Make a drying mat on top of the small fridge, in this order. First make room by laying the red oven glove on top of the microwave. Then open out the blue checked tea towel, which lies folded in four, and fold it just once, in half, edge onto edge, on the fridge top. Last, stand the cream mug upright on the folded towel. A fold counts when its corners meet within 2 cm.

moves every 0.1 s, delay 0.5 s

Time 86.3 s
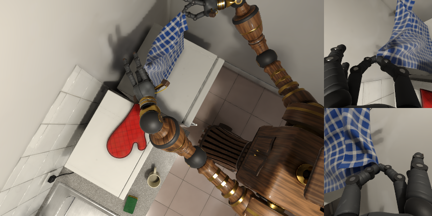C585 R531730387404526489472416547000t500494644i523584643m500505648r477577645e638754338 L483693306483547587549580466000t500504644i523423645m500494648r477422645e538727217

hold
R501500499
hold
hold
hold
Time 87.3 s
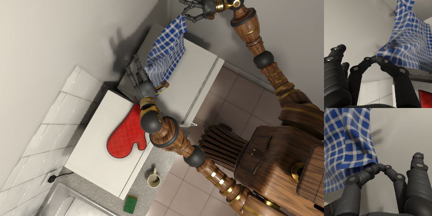C585 R531735388404526489472416547000t500494644i523584643m500505648r477577645e637761338 L483698306483547587549580466000t500504644i523423645m500494648r477422645e538732217

R481528508501510493500 L483535509497485490500
R485533505500509492500 L487537506497489494500
R490538502500508492500 L492539504498494498500
R493541501500507493500 L495538504498498500500
R495542500499506494500 L496535503
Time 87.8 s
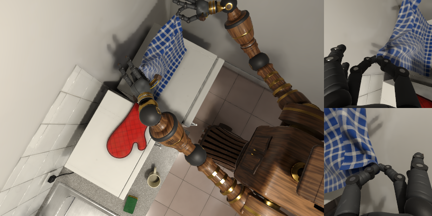C585 R523742391406533498470419550000t500494644i523584643m500505648r477577645e631761336 L476708309475554580568569474000t500504644i523423645m500494648r477422645e539732219

R497543500499505494500 L497534502
R497544499499504495500 L498535502499499500500
R499542497500502495500 L500536501498499500500
R502543495499500495500 L503537500497500498500
R508540493499498495500 L507537500494501494500
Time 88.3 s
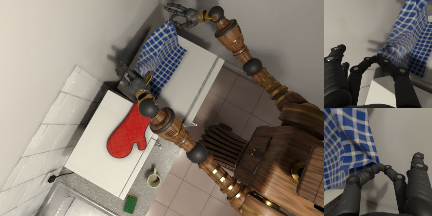C585 R516763394412546512467423555000t500494644i523584643m500505648r477577645e624766330 L470729312469560573576563481000t500504644i523423645m500494648r477422645e542738220

R514539490499496495500 L511536499491503491500m500547460
R519536488499494496500 L514535498489504489500
R522534486500492496500 L515533498488504488500
R524531484500491495500 L517530497488503489500
R526528482500489495500 L518528496488503490500
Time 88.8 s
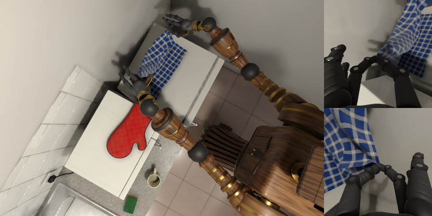C585 R516788392417555514462428558000t500494643i523584643m500505648r477577645e624772325 L470750313470564571577560479000t500504644i523423645m500494648r477422645e545749220

R530525481500487496500 L519524496488503492500
R532522480501485497500 L520520495488502493500
R534518480501483497500 L521518495489501494500
R534516480501482497500 L520516495490501494500
R535515480502482498500 L519515494492502493500
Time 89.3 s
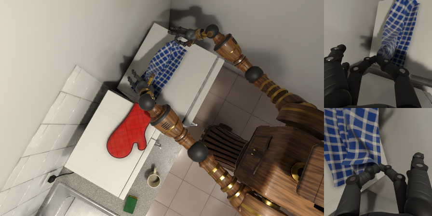C585 R527807384422562503448432552000t500495643i523585643m500505648r477577645e633781323 L478769312489582556585537463000t500504644i523423645m500494648r477422645e544744221

R535514479502483498500 L517513494495503493500
R535512479502482499500 L516511494498502493500
R534510480503482499500 L516510495499502492500
R529508484502486499500 L512507496500502493500
R521505488501490500500 L508504496501501495500
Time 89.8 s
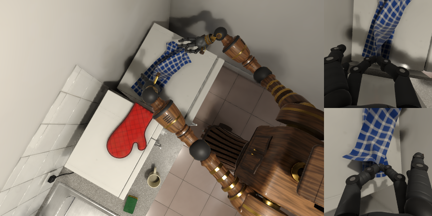C585 R548820372429567479430434529000t500495643i523585643m500505648r477577645e651786324 L491781308504593537587515454000t500504644i523423645m500494648r477422645e546738224

R511502493501494500500
L501500499
hold
hold
hold
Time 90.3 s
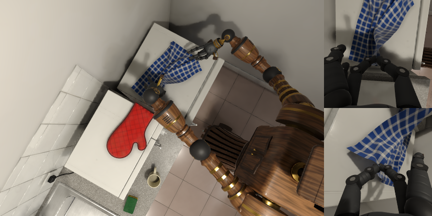C585 R564825362437569464424435507000t500495643i523585643m500505648r477577645e662786324 L498786306516592535587504450000t500504644i523423645m500494648r477422645e546741223

hold
hold
hold
hold
hold
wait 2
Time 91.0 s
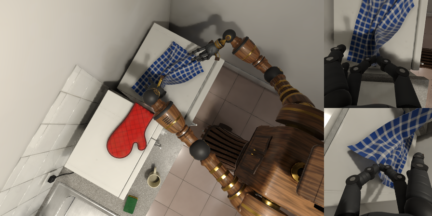C585 R565825361438569463424435504000t500495643i523585643m500505648r477577645e664786324 L498786306517592535587503450000t500504644i523423645m500494648r477422645e546743223

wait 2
R498504502502498501500
R495509504504495502500
R491513505506493503500
R489516506507493503500
R489517506508492503500
R489516507508492503500
R488515507508492503500
R487514507508492503500
R489511506506494502500
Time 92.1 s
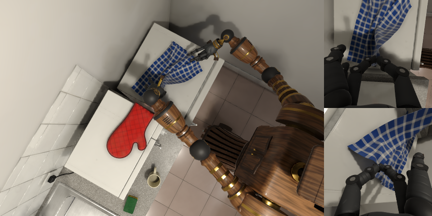C585 R562830363439570463427432494000t500495643i523585643m500505648r477577645e657787323 L498786306517592535587503450000t500504644i523423645m500494648r477422645e546743223

R493508504505496502500
R497504502503498501500
hold
hold
hold
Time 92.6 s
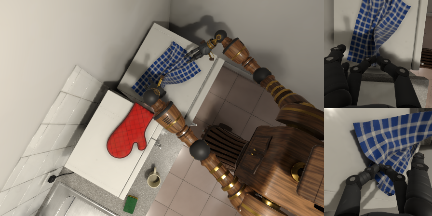C585 R556839367441571463433431473000t500494643i523585643m500505648r477577645e644785323 L498786306517592535587503450000t500504644i523423645m500494648r477422645e546743223

Ri500505497m500454460r500501500
Rt500520488m500464473r500507497
Rt500503497i500510493m500488491r500516491
Rt500491501i500513490m500507498r500518489
Rt500488501m500510498r500515490
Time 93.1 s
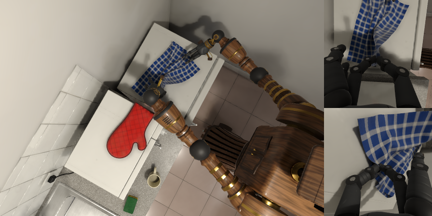C585 R554841368441572464435431469000t500494643i523585643m500505648r477577645e642785323 L498786306517592535587503450000t500504644i523423645m500494648r477422645e546743223

Rt500487502m500510498r500512491
Ri500507494m500507500r500508493
Rt500497501i500506494m500502501
Ri500504496
Ri500504496r500501499
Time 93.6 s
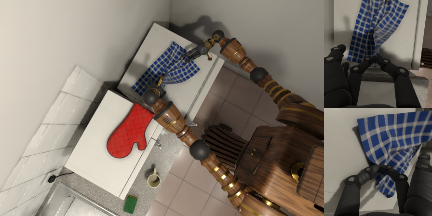C585 R554841368441572464435431469000t500491643i523594636m500509647r477593637e642785323 L498786306517592535587503450000t500504644i523423645m500494648r477422645e546743223

Ri500502498m500499500
Rt500498501
hold
R501500500t500493501m500504500
R503500502t500491501i500502498m500505500
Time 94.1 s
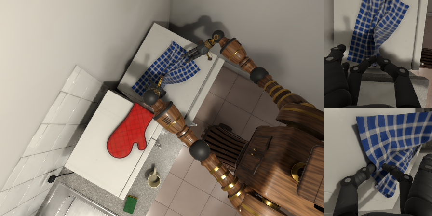C585 R554840368441572464435431469014t500484644i523599632m500516647r477602629e642785323 L498786306517592535587503450000t500504644i523423645m500494648r477422645e546743223

R507500505t500490501
R511500507t500490501
R514500508i500502498
R516496509501502499500t500491502
R519491508502504498500
R522486501503506497500i500504497
R523483492504507497500t500501500
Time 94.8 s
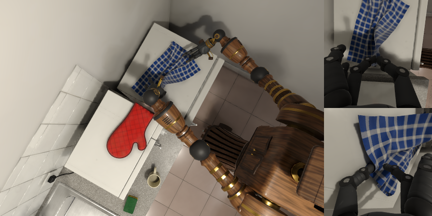C585 R556840369441572464435431469021t500481644i523597634m500520647r477602629e643784323 L498786306517592535587503450000t500504644i523423645m500494648r477422645e546743223

R526484484504509497500t500504500
R528487479504510497500t500505499i500504496
R525493474503511497500t500504499i500504496
R519497471501511497500
R511500473500509498500i500503498
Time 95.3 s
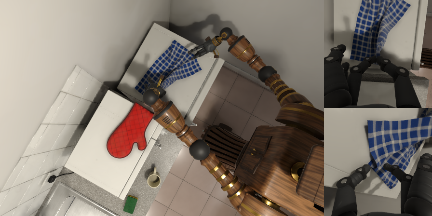C585 R567835371441576473429435472030t500473646i523597634m500520647r477602629e661786324 L498787306517592535587503450000t500504644i523423645m500494648r477422645e546743223

R505500479499507499500t500501500
R502500487499504499500i500504496
hold
Ri500502498
hold
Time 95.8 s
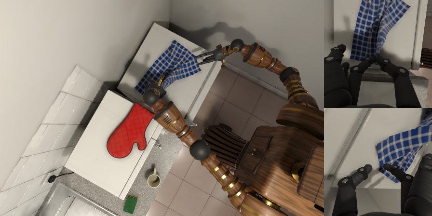C585 R579831359442581488421441483025t500477645i523598633m500520647r477602629e685783323 L498786306517592535587503450000t500504644i523423645m500494648r477422645e546743223

hold
R500501499500504500500
R499503498500510500500
R496506496500515500500
R493508493501519500500
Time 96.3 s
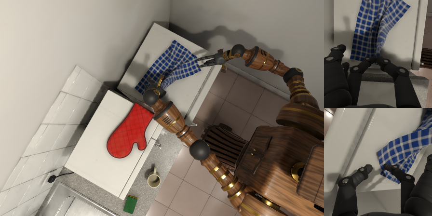C585 R580832354442581490420441487025t500478645i523603629m500520647r477602629e690782321 L498786306517592535587503450000t500504644i523423645m500494648r477422645e546743223

R491511490501521500500
R489511488500521500500
R489510489500519500500
R490508490500516500500
R492506492500512500500
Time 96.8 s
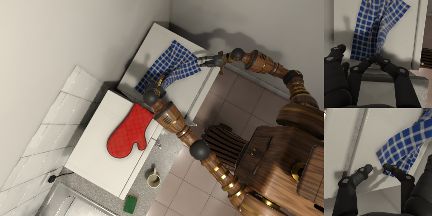C585 R578834354442581500419442502025t500478645i523603629m500520647r477602629e691784319 L498786306517592535587503450000t500504644i523423645m500494648r477422645e546743223

R495504494500507500500
R497502496500503500500
hold
hold
R498500502
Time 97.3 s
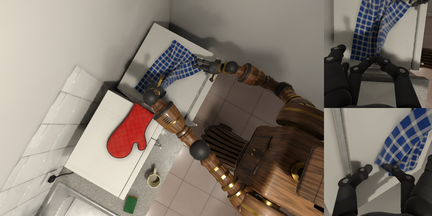C585 R573839348445581520424442530025t500478645i523603629m500520647r477602629e684798304 L498786306517592535587503450000t500504644i523423645m500494648r477422645e546743223

R496499504
R495498504
R495497503
R495496502
R495495502
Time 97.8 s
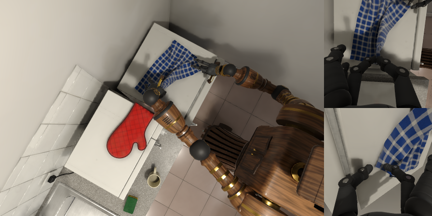C585 R571840347446581523426442533024t500479645i523603629m500520647r477602629e681801300 L498786306517592535587503450000t500504644i523423645m500494648r477422645e546743223

R495496502
R496497501
R496498501
R495499502
R497499501
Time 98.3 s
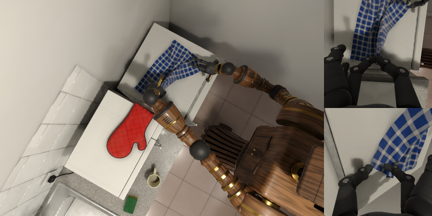C585 R568838349446581523426442533024t500479645i523603629m500520647r477602629e677802301 L498786306517592535587503450000t500504644i523423645m500494648r477422645e546743223

hold
hold
hold
R503498499499500497500
R505496498498500493500
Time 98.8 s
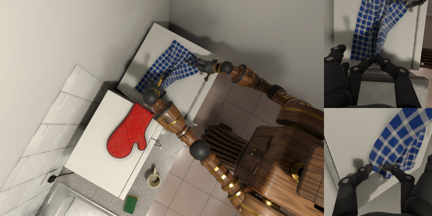C585 R566838350446581523426442533024t500479645i523603629m500520647r477602629e675802301 L498786306517592535587503450000t500504644i523423645m500494648r477422645e546743223

R504496499495500488500
R501497500493500484500
R499498500492500481500
R497498500492499480500
R495498501492498480500
R495499501492498481500
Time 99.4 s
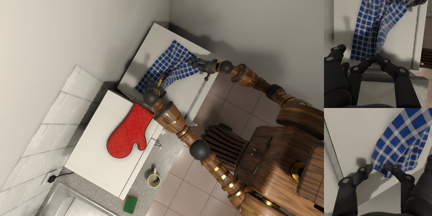C585 R568837350453586521422448534024t500479645i523603629m500520647r477602629e673802302 L498786306517592535587503450000t500504644i523423645m500494648r477422645e546743223

R495499501493499484500
R496499501495499489500
R498499500498499494500
hold
hold
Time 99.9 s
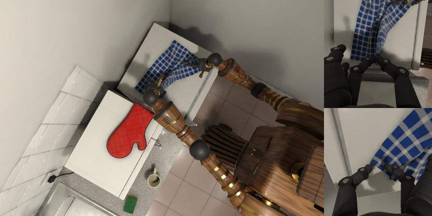C585 R567837350486599506409485538024t500478645i523603629m500520647r477602629e650801304 L498786306517592535587503450000t500504644i523423645m500494648r477422645e546743223

hold
R499508501
R498515502
R499511501
hold
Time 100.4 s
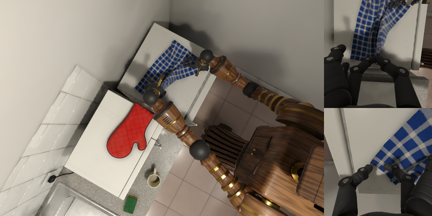C585 R566836350500600499407501537024t500478645i523603629m500520647r477602629e636797305 L498786306517592535587503450000t500504644i523423645m500494648r477422645e546743223

hold
hold
hold
hold
R500501500
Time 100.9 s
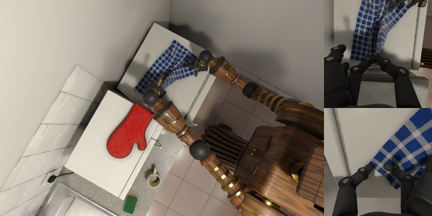C585 R565841350500600499407500537024t500478645i523603629m500520647r477602629e636797304 L498787306517592535587503450000t500504644i523423645m500494648r477422645e546743223

R500503500
R501503500
R501502500
R500503500
R500503499
R500503499
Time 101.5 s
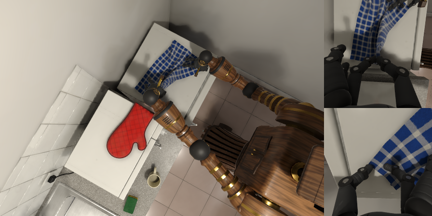C585 R565841350500600499407500537024t500478645i523603629m500520647r477602629e636797304 L498786306517592535587503450000t500504644i523423645m500494648r477422645e546743223

R500500500
hold
hold
hold
hold
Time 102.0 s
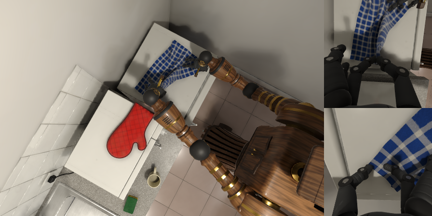C585 R565843350500600500407500537024t500478645i523603629m500520647r477602629e636798304 L498786306517592535587503450000t500504644i523423645m500494648r477422645e546743223

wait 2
Rt500505500m500495500
hold
R500501499t500505500m500495500
Rt500505500m500495500
Rt500505500m500495500
R500502500t500505500m500495500
Rt500505500m500495500
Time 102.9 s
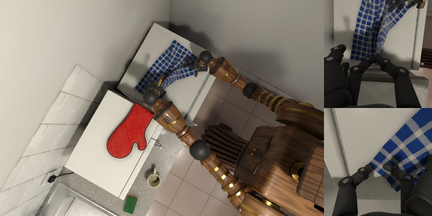C585 R565842350500600499407500537019t500481645i523603629m500517647r477602629e636798304 L498786306517592535587503450000t500504644i523423645m500494648r477422645e546743223

Rt500504500m500495500
Rt500504500m500495500
Rt500504500m500495500
Rt500504500m500495500
Rt500505500m500494500
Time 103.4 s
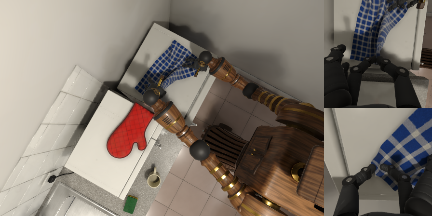C585 R565843350500600500407500537007t500487645i523603629m500511647r477602629e636798303 L498786306517592535587503450000t500504644i523423645m500494648r477422645e546743223

R501502500t500505498m500492496r500500501
Rt500518491i500495504m500473485r500498502
Rt500529482i500494505m500459469r500495505
Rt500533478i500494505m500454462r500494505
Ri500494505r500494505
Ri500494505r500494505
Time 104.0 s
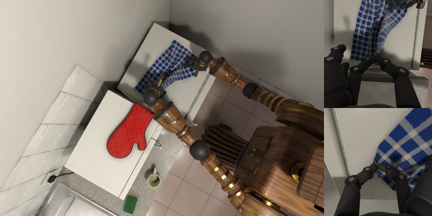C585 R565842350500600500407500537000t500490646i523603629m500507648r477602629e636798304 L498786306517592535587503450000t500504644i523423645m500494648r477422645e546743223

Rt500532479i500493505r500494505
Ri500493504r500493505
Ri500493504
Ri500493504
Ri500493504r500497502
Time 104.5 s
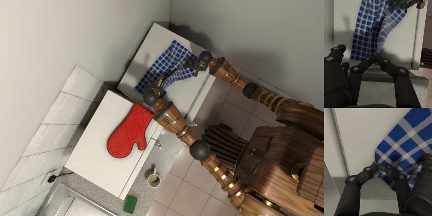C585 R565842350500600500407500537000t500491645i523596635m500507647r477597634e636798304 L498786306517592535587503450000t500504644i523423645m500494648r477422645e546743223

Ri500493504r500496502
Ri500493503
hold
Rr500496502
Rr500496502
